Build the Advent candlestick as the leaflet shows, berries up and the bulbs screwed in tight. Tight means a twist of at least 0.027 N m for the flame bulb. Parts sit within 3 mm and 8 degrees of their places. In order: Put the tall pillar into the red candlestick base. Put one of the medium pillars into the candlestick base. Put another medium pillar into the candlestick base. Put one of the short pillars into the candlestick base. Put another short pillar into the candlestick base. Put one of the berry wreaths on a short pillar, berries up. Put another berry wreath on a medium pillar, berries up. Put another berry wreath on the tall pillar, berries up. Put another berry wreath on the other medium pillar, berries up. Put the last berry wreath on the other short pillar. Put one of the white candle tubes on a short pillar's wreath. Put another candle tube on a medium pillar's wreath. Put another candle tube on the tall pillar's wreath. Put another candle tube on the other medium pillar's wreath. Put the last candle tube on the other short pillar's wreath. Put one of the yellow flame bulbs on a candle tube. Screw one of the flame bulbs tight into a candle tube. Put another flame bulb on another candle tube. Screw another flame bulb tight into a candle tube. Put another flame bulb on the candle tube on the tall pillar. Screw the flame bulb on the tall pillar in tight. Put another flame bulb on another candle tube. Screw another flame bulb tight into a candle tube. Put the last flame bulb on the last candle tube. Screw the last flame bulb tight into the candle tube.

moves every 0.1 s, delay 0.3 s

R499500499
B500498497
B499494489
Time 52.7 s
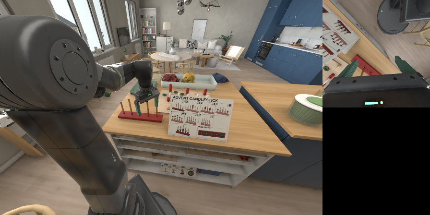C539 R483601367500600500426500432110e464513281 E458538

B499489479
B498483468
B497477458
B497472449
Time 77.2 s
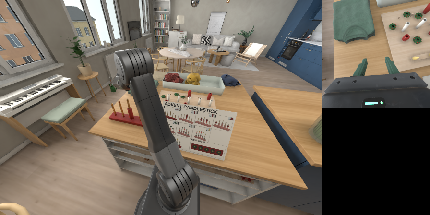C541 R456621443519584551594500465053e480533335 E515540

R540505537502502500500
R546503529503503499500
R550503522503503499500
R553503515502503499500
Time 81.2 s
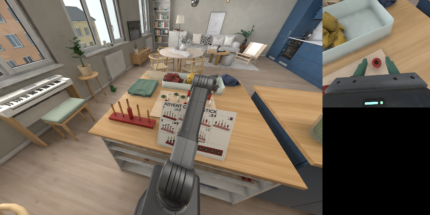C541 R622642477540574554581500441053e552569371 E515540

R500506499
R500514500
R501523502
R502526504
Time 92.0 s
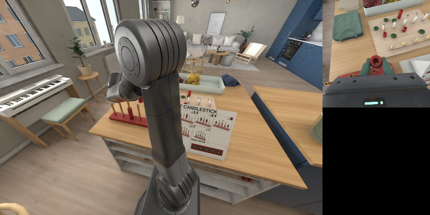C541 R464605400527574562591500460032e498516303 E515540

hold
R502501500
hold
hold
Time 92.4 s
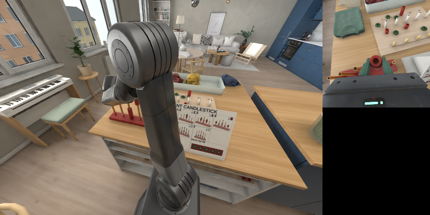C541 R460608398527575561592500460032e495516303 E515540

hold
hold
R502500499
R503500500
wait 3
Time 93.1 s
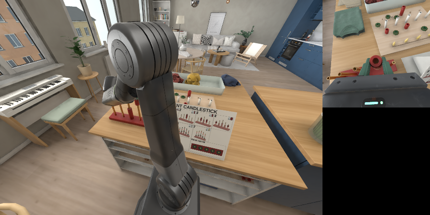C541 R460608398527575561592500460032e494516304 E515540

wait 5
R500501499
R500503500
R500505500
R501507500
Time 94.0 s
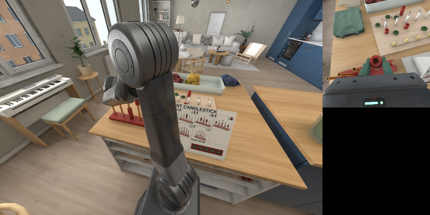C541 R460608398527575561592500460032e495516304 E515540

R501505499
hold
hold
hold
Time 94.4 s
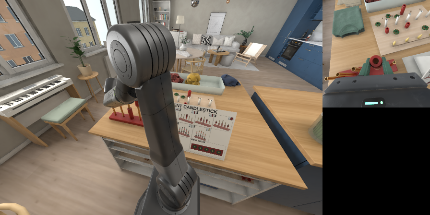C541 R460611398527575561592500460032e493517305 E515540

R502505499
R502512499
R502522499
R502531499
R501538499
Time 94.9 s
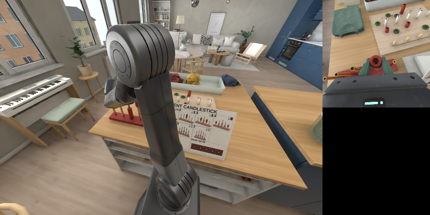C541 R460613398527575561592500460032e493517305 E515540

R501541498500500500500
R500541499
R500540499
R501536499
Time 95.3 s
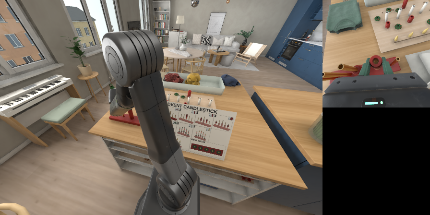C541 R460627398527574561592500460032e488520311 E515540

R501531500
R501522500
R501514499500500500521
R501506499
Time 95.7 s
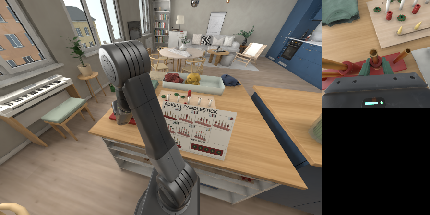C541 R460644398527574561592500460032e479526320 E515540

R501502499
hold
hold
hold
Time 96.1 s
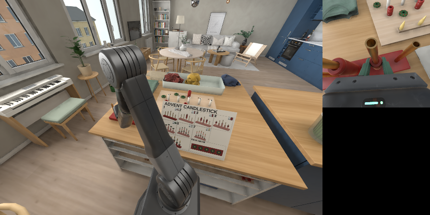C541 R460649398527574561592500460042e476529325 E515540

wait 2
R500493500
R500484500
R501472499
R502463500
R504455504
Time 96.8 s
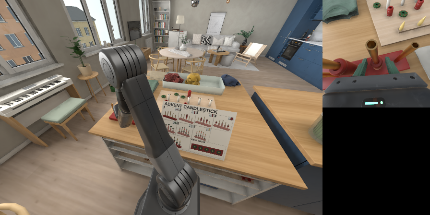C541 R460647398527574561592500460053e476529324 E515540

R507451510
R513454519
R518463528499501501500
R523477537498501501500
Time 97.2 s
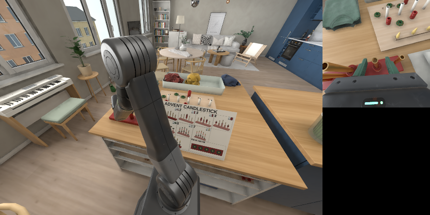C541 R461631400527574561592500460053e484523316 E515540

R527489541
R530500542499501500500
R533505541499501501500
R536507539499501501500
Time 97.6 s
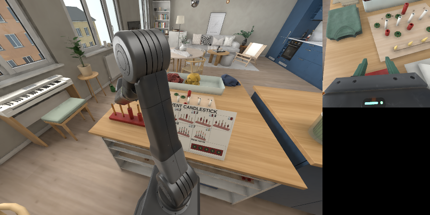C541 R469617413526576559591500459053e491520314 E515540

R537508538499501501500
R538508536
R540508533499501500500
R543506530499500501500
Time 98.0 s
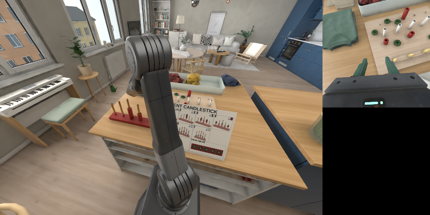C541 R483620431526578557591500458053e494523324 E515540

R545505528499500501500
R546505526499501501500
R547507525
R547507525499501500500
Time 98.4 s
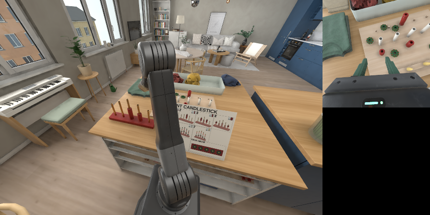C541 R500623445525579555591500458053e498528336 E515540

R547507525499501500500
R547508525499501501500
R548509525499501501500
R547509525499501501500
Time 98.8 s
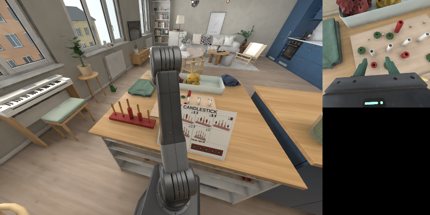C541 R520627457526581553590500456053e505533345 E515540

R547508524499500500500
R546507524499500500500
R546506525499501501500
R546506526499501501500
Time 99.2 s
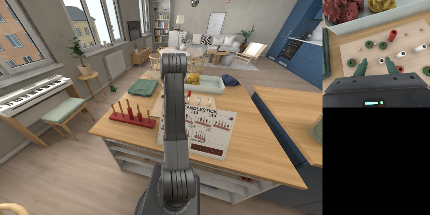C541 R540631469525582551590501455053e513541356 E515540

R545506525499501500500
R541507523499501500500
R536508520499500501500
R526512514
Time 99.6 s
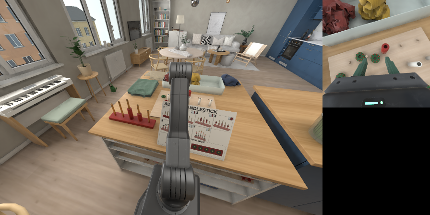C541 R560634480524584549589500455053e522552366 E515540

R517514508500500500500
R508513503
R502510500
R499506499
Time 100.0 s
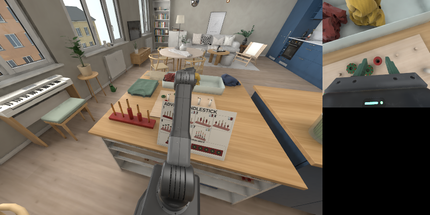C541 R573639488524585547589501455053e530566375 E515540

R499502499
hold
hold
hold
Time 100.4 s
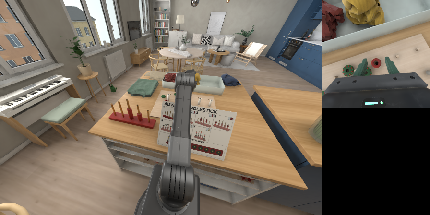C541 R574643489524585547589500454053e531569377 E515540

hold
R499499499
hold
hold
R499499498
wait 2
R500505500
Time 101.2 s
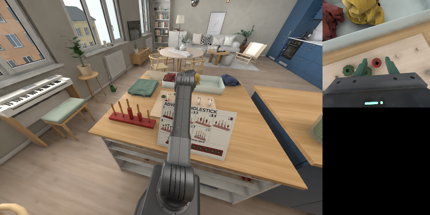C541 R574643489524585547589500454053e531569377 E515540

R500513500
R500522500
R500525500
R500521500
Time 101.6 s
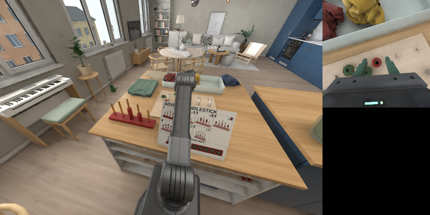C541 R574644489524585547589500454053e531569377 E515540

R500512499
R500505498
R500501499
hold
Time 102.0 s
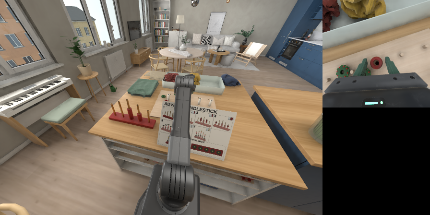C541 R574654489524585547589500454053e531574379 E515540

R500499499500500500472
R500499499
hold
R500500499
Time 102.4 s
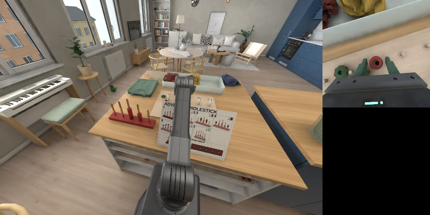C541 R574655489524585547589500454053e532574379 E515540

hold
hold
hold
R500499499500500500491
hold
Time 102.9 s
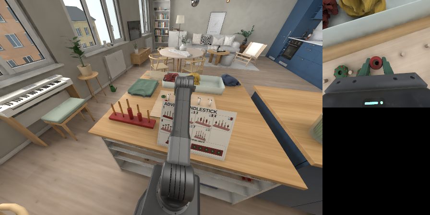C541 R574656489524585547589500454033e532575379 E515540

hold
R500496499
R499492499
R499483499
R499477498
R499479498
R500485499
R500492499
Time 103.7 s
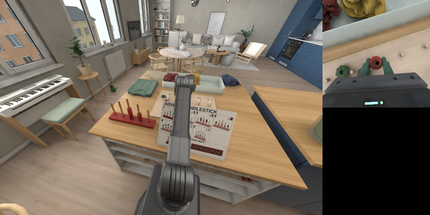C541 R574652489524585547589500454033e531573378 E515540

hold
hold
hold
R496496496
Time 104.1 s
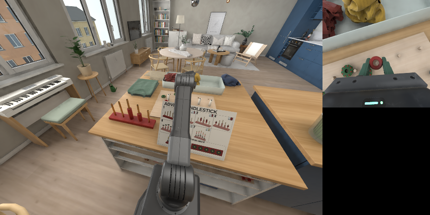C541 R574646489524585547589500454033e531570377 E515540

R489493493
R479486487500499500500
R470482482500498500500
R462479479500497500500
R458480478499497500500
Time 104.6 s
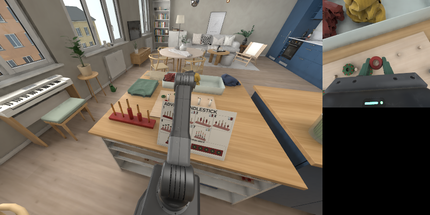C541 R571645488524585547589501454033e530568376 E515540

R456481477499497500500
R455482476500497500500
R453484475500496500500
R453487473500496500500
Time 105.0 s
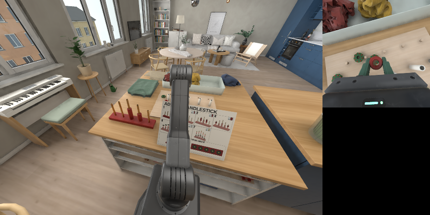C541 R556637480522585548591500458033e522554368 E515540

R453489473500497500500
R454489474499497501500
R453490475499496501500
R453490474500496500500
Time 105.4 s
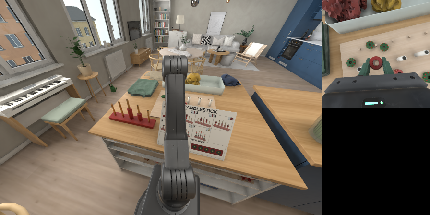C541 R537630469520585549593500463033e514542357 E515540

R452489475500497500500
R453488476500497500500
R453489475500496500500
R453489474500496501500
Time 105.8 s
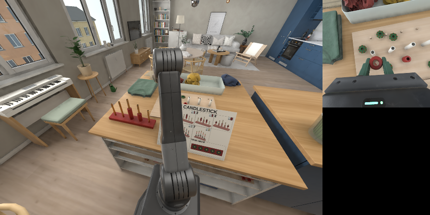C541 R517626458517585550595500467033e506534347 E515540

R454490474500497501500
R454490474500497500500
R454489474499497500500
R454487474499496500500
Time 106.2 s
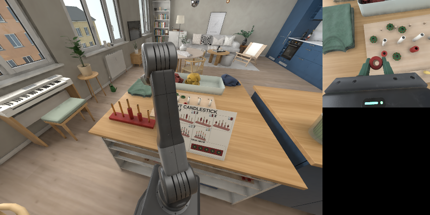C541 R496621447515585551596500472033e499529337 E515540

R454486473500496501500
R453485473500497501500
R453487473500497500500
R453488474500496500500
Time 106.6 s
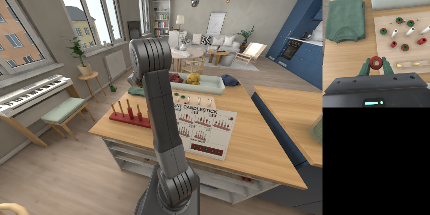C541 R474616435512585551597500478033e492524326 E515540

R454488474500496500500
R454487474500496501500
R454488475500497501500
R455489476500497500500
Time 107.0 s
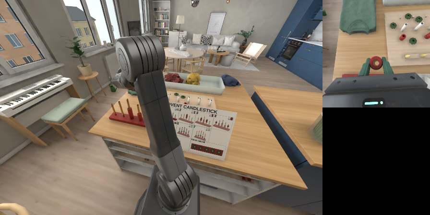C541 R456612425510585552598500482033e488523321 E515540

R459492479499497500500
R465495482499497500500
R474501486500498501500
R483506490
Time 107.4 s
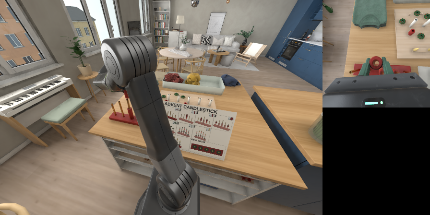C541 R436607414507585553599500487033e483523316 E515540

R492508495500499500500
R498508498
R501505499
hold
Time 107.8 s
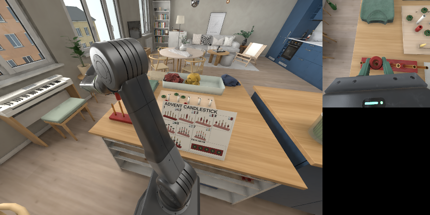C541 R424607408505585553599500489033e478524314 E515540

hold
hold
hold
R502500500
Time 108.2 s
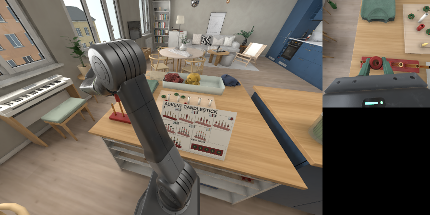C541 R423609408505585553600500490033e477525314 E515540

hold
R502499500
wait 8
R501501499
R502503499
R502506499
R502508499
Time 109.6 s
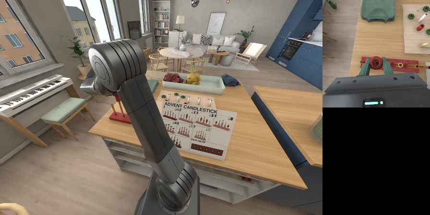C541 R423609408505585553600500490033e477525314 E515540

R501506499
hold
hold
hold
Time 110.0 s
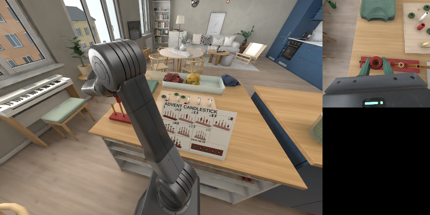C541 R424612408505585552600500490033e477525315 E515540

R501504499
R501512499
R502522499
R502530499
R502537500
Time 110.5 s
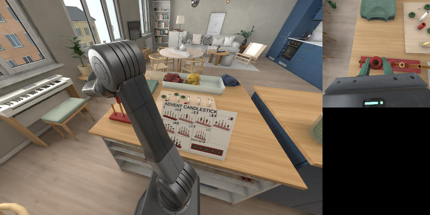C541 R423613408505585553600500490033e477525315 E515540

R501541500
R501541499
R500540499
R500537499
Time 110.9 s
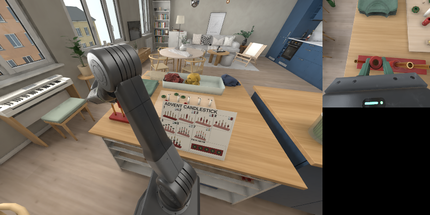C541 R424626408505585553600500490033e473528319 E515540

R500532499
R501522499
R501514499500500501520
R501507499
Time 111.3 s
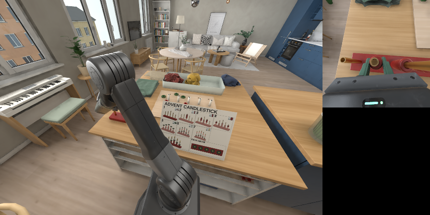C541 R424643407506585553599500490033e466535324 E515540

hold
hold
hold
hold
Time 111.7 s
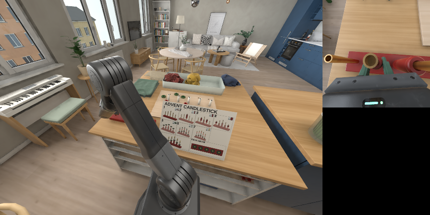C541 R424650407505585553599500490033e464538327 E515540

hold
hold
R501499499
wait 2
R501493500
R502484500
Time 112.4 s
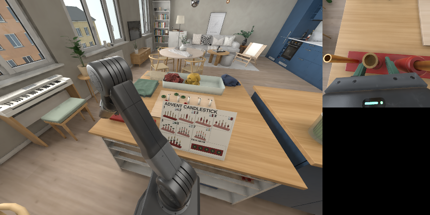C541 R424651407505585552599500490053e464538327 E515540

R501472500
R501462500
R501453505
R503451512500502500500
R506460526500504500500
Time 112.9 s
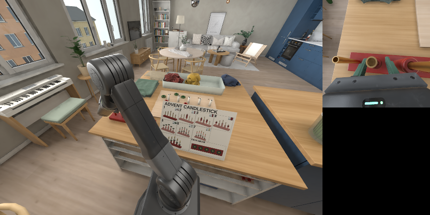C541 R424642408505585553599501490053e468533323 E515540

R508473538500506500500
R511490546499507499500
R515502548500507499500
R521510547500508500500
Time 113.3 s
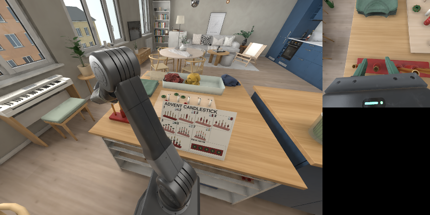C541 R425625414506585552599501487053e472530322 E515540

R528513543500509501500
R535514538500509500500
R541512532500508500500
R547511524500508500500
